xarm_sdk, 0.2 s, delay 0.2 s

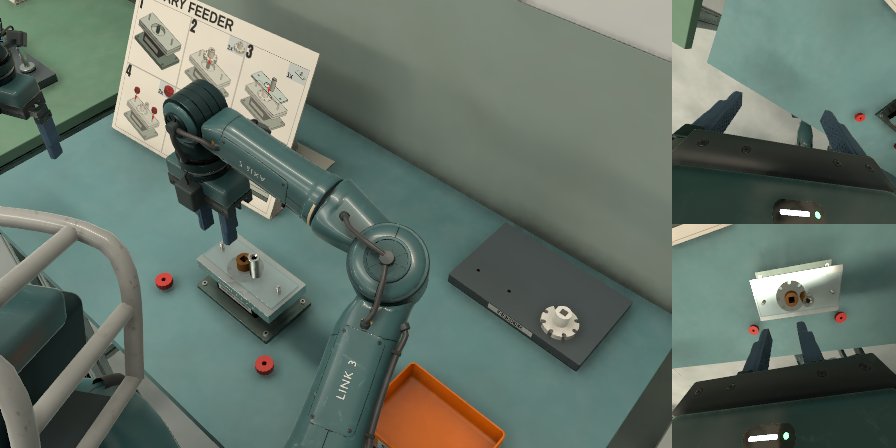R 428 30 163, 0 0 -100, -30 -95 0, 36. L 473 396 179, 0 0 -100, 0 -100 0, 110. Base. Camera -117 -350 874, 63 23 -74, 35 -94 0
right.set_servo_cartesian([427.6, 30.2, 162.8, -179.8, -0.2, -17.3])
right.set_gripper_position(278)
left.set_servo_cartesian([472.7, 395.6, 178.7, 180.0, 0.0, 0.0])
left.set_gripper_position(850)
base.move(0.0, 0.0, 0.0)

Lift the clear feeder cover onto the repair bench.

right.set_servo_cartesian([434.6, -17.0, 145.1, -180.2, 0.1, -21.9])
left.set_servo_cartesian([472.6, 395.7, 178.7, 180.0, 0.0, 0.0])
base.move(-0.2, 0.0, 0.0)
